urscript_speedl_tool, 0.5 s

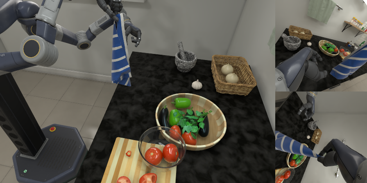R -78 311 758, 50 66 -55, 64 15 76, 0, tips 14 40 125, 17 51 126, 6 45 63, -10 43 56, -22 42 51. L -30 531 952, -18 50 -84, -98 0 21, 24, tips 15 -19 124, 15 -74 126, 6 -43 74, -10 -40 66, -21 -39 59. Camera 734, 0 68 73, 100 -1 0

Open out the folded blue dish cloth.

speedl(in_tool([0.002, -0.001, -0.004, -0.19, -0.01, -0.17]), a=5) # right
rq_move(254) # right
set_thumb([0.000, 0.000, 0.000]) # right
set_index([0.000, 0.000, 0.000]) # right
set_middle([0.000, 0.000, 0.000]) # right
set_ring([0.000, 0.000, 0.000]) # right
set_little([0.000, 0.000, 0.000]) # right
speedl(in_tool([0.004, -0.003, 0.016, -0.02, 0.05, -0.01]), a=5) # left
rq_move(189) # left
set_thumb([0.000, 0.000, 0.000]) # left
set_index([0.000, 0.000, 0.000]) # left
set_middle([0.000, 0.000, 0.000]) # left
set_ring([0.000, 0.000, 0.000]) # left
set_little([0.000, 0.000, 0.000]) # left
